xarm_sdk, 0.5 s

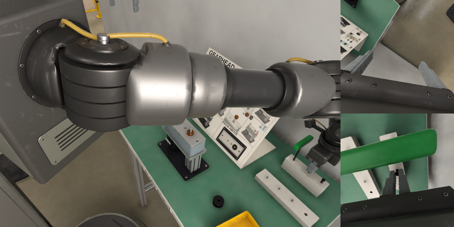R 534 -622 898, 0 0 -100, 91 -41 0, 8. L 583 188 1256, 0 0 -100, 0 100 0, 110. Base. Camera -92 -473 1554, 61 41 -68, 55 -83 0
right.set_servo_cartesian([533.9, -622.4, 897.7, 179.9, 0.0, 65.9])
right.set_gripper_position(65)
left.set_servo_cartesian([582.5, 188.0, 1256.3, 180.0, 0.0, -180.0])
left.set_gripper_position(850)
base.move(0.0, 0.0, 0.0)

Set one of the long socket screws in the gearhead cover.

right.set_servo_cartesian([533.6, -622.0, 928.1, 179.8, 0.0, 65.9])
right.set_gripper_position(0)
left.set_servo_cartesian([582.4, 188.1, 1256.4, 180.0, 0.0, -180.0])
